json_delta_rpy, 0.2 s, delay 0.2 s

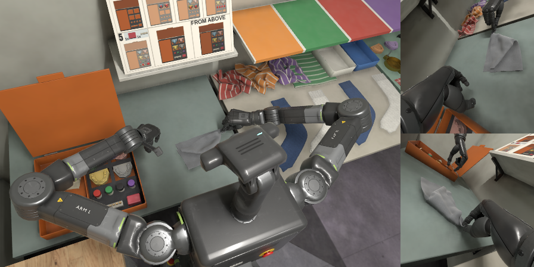R 446 -185 835, 21 38 -90, 42 80 43, 0, tips 11 42 124, 18 49 125, 6 45 62, -10 43 56, -22 42 51. L 432 142 901, 0 0 -100, -70 72 0, 22, tips 15 -21 124, 16 -72 126, 6 -43 74, -10 -41 66, -21 -39 59. Base. Camera -114 215 1901, 46 -23 -86, -34 -94 7

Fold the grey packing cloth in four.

{"right": {"position": {"x": 0.3, "y": -0.4, "z": -0.2}}, "left": {"position": {"x": -3.3, "y": -24.4, "z": -6.9}, "rotation": {"roll": -0.1, "pitch": -0.3, "yaw": 3.4}, "grip": 0.21, "thumb": {"thumb_x": 0.0, "thumb_y": 3.7, "thumb_z": 0.7}, "index": {"index_x": -1.0, "index_y": -5.5, "index_z": 0.6}, "middle": {"middle_x": 0.0, "middle_y": 0.1, "middle_z": 1.2}}}
